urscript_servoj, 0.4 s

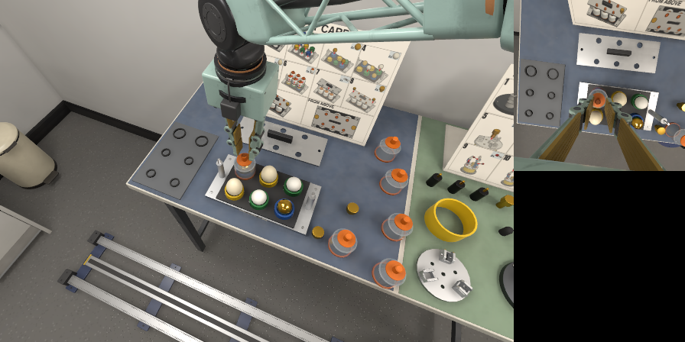R joints 24 47 70 0 62 66, 898 -385 125, 1 0 -100, -100 0 -1, 30. Torso joints 59. Base. Camera 713 -27 680, 20 -47 -86, -92 -39 0
servoj([0.4181, 0.8272, 1.2196, 0.0006, 1.0888, 1.1499])
rq_move(212)
set_torso([0.059])
set_base([0.000, 0.000, 0.0000])

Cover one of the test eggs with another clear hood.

servoj([0.4834, 0.7611, 1.3329, 0.0020, 1.0446, 1.0841])
